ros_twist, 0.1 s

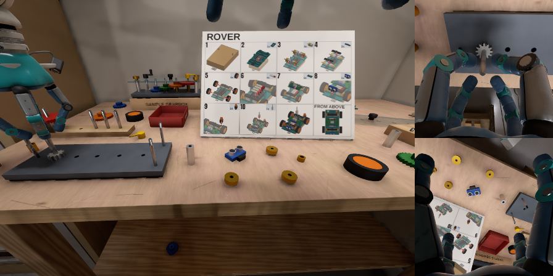R 354 18 247, 0 0 -100, 0 100 0, 126, tips 0 -73 123, 72 0 123, 0 72 123, -72 0 123. L 298 409 82, -3 2 -100, 92 -39 -4, 28, tips 0 21 123, 20 0 123, 0 -21 123, -21 0 123. Base. Head 19 29. Camera 163 30 203, 83 29 -48, 33 -94 0

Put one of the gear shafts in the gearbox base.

right_twist: {linear: {x: 0.000, y: 0.000, z: 0.000}, angular: {x: 0.00, y: 0.00, z: 0.00}}
right_gripper: {position: 0.126}
right_thumb: {thumb_x: 0.000, thumb_y: 0.000, thumb_z: 0.000}
right_index: {index_x: 0.000, index_y: 0.000, index_z: 0.000}
right_middle: {middle_x: 0.000, middle_y: 0.000, middle_z: 0.000}
right_ring: {ring_x: 0.000, ring_y: 0.000, ring_z: 0.000}
left_twist: {linear: {x: -0.003, y: -0.011, z: 0.076}, angular: {x: 0.00, y: 0.00, z: 0.00}}
left_gripper: {position: 0.029}
left_thumb: {thumb_x: 0.000, thumb_y: 0.000, thumb_z: 0.000}
left_index: {index_x: 0.000, index_y: 0.000, index_z: 0.000}
left_middle: {middle_x: 0.000, middle_y: 0.000, middle_z: 0.000}
left_ring: {ring_x: 0.000, ring_y: 0.000, ring_z: 0.000}
cmd_vel: {linear: {x: 0.000, y: 0.000}, angular: {z: 0.00}}
head: {pan: 0.00, tilt: 0.00}
